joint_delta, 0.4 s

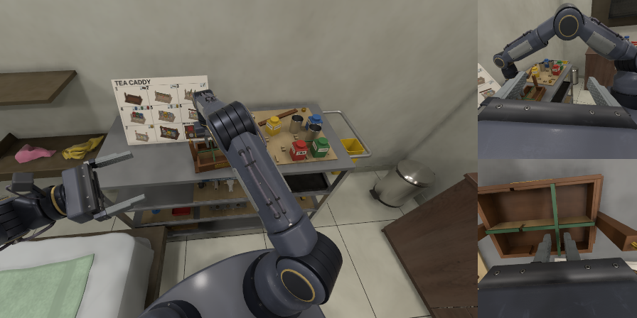R joints -23 64 -38 54 14 69 8, 636 -150 76, 0 -1 -100, 16 99 -1, 23. L joints -2 7 -18 121 68 83 38, 364 96 329, 11 -99 -7, -98 -9 -20, 110. Torso joints 522. Base. Camera 44 -29 691, 58 -25 -77, -39 -92 0

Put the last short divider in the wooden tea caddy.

R499414502480462593428503
